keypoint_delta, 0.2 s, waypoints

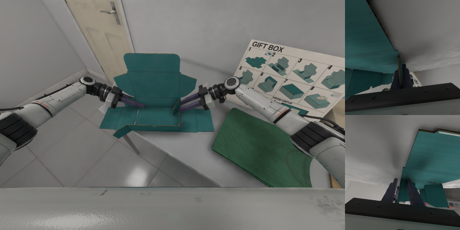R 44 473 397, -83 56 2, -3 0 -100, 36. L -164 476 410, 87 50 -2, 3 0 100, 3. Base. Head 0 54. Camera 496, 0 81 58, 100 0 0

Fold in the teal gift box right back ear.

R490507504493489465495490536 L501505499499501505499502496 B500500500 E499500
